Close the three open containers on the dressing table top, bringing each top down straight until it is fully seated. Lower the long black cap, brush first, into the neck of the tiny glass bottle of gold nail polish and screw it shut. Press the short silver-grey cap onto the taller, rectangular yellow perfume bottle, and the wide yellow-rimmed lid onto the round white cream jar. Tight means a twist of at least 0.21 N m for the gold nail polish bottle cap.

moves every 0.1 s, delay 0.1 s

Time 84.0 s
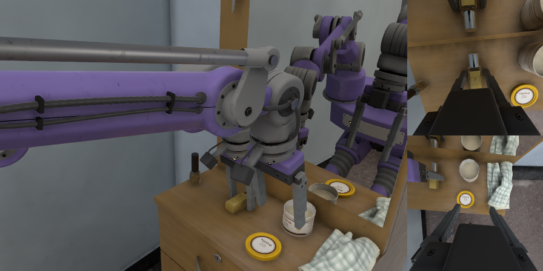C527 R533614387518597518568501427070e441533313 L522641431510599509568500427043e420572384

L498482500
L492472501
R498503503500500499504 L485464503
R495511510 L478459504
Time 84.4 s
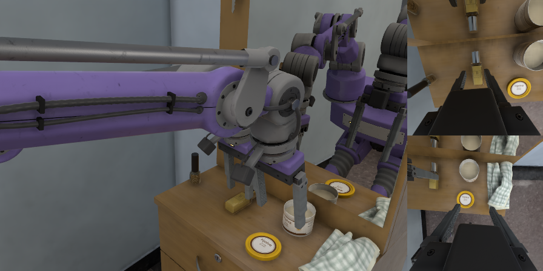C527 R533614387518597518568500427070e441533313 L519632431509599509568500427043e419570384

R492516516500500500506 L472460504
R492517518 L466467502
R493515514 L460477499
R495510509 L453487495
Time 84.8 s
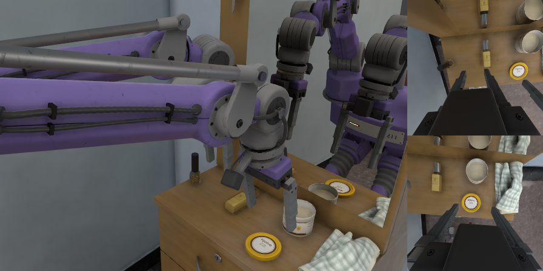C527 R530621394519597517568500427080e442535315 L506616432509599509568500427043e408554382

R497505505 L449494492
R499502503 L448497491
L452497492
L461498494
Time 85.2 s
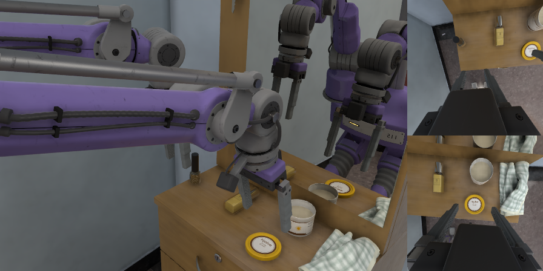C527 R529623396519597517568500427080e443535317 L483613429510599509568500427043e389536376

R500501500 L473499496
L488499498
R500500500
hold
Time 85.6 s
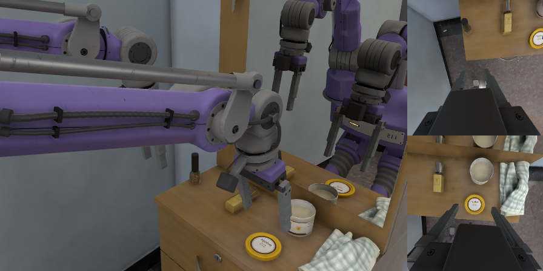C527 R529623396519597518568500427080e443536317 L474612428510599509568500427043e379531372

hold
R500509500500500499500
R500519500
R500526500
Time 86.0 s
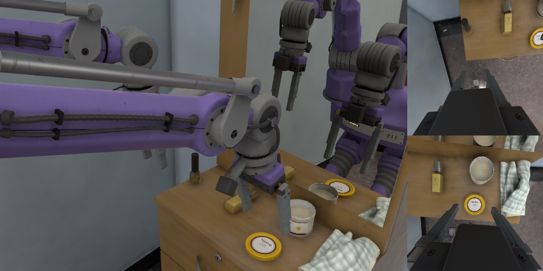C527 R529626396520597517568500427080e443536317 L474612428509599509568500427043e379531372

R499530500
R499525500500501500500
R500516500
R500512500
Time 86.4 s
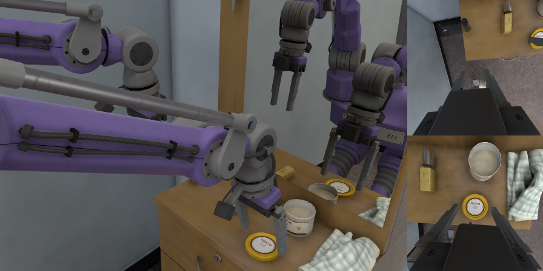C527 R529637396520596517567500426080e446538319 L474613428509599509568500427043e379531372

R500510500
R500506500
hold
hold
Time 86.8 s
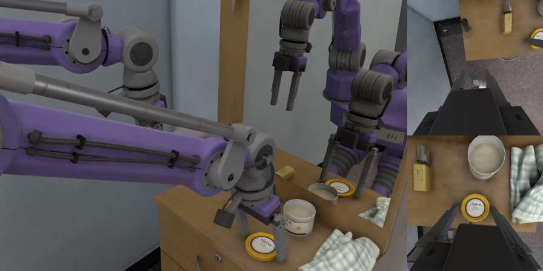C527 R529641396520596517567500426080e447539321 L474613428509599509568500427043e379531372

hold
R500500500500500500460
R500500500500500500460
R500500500500500500460
R500500500500500500490
R500495500500500500490
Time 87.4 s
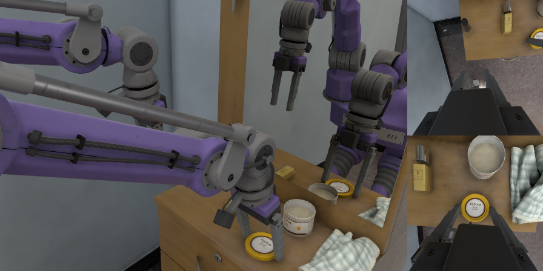C527 R529641396520596517567500426071e447539321 L474613428509599509568500427043e379531372

R500486500500500500490
R500476500
R500469500
R503470502
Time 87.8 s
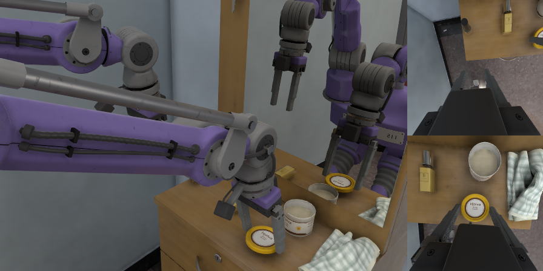C527 R529635396520597517567500426071e445537319 L474613428509599509568500427043e379531372

R509476506
R516485512
R523494518
R528500522
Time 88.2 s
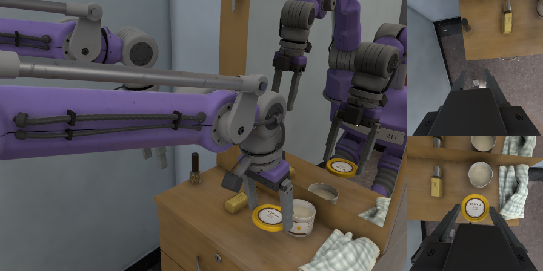C527 R532624399520597517567500426071e446538320 L474612428509599509568500427043e379531372

R529501522
R525501519
R519500515501500500500
R513500510
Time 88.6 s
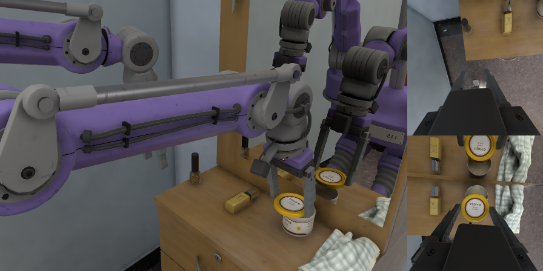C527 R544624408519597517567500426071e456549328 L474613428509599509568500427043e379531372

R508500505
R504500503
hold
hold
